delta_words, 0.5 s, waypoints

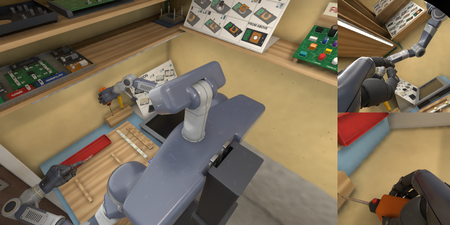R -392 783 865, -46 72 52, -71 6 -71, 36, tips 13 20 124, 21 71 125, 4 71 125, -12 70 122, -28 69 109. L -423 784 387, 57 54 62, -37 84 -40, 0, tips 33 -78 95, 28 -109 122, 5 -40 64, -10 -37 59, -22 -38 55. Base. Camera 1828, 0 72 69, 100 1 0

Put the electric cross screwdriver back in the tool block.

R right 5 down 27 away 1 tipnear 1 tipleft 2 close 15t499538486i500479493m500489497r500495499l501498500 L right 0t500501501m500500501r500500501l500500501 B500500500
